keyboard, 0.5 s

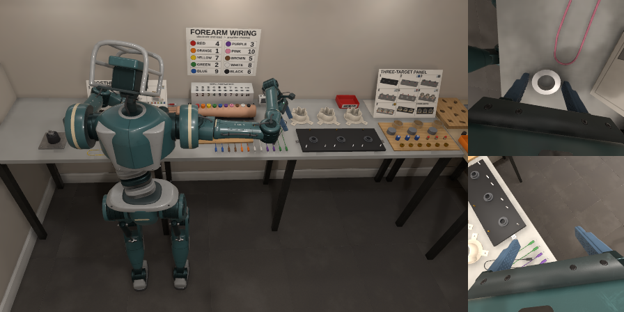R 335 1069 1326, 51 82 -25, -32 -9 -94, 110. L -291 1303 1376, 1 100 0, -6 0 100, 66. Base. Camera 2120, 4 71 71, 100 -6 0

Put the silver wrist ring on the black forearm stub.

L> f5 s1
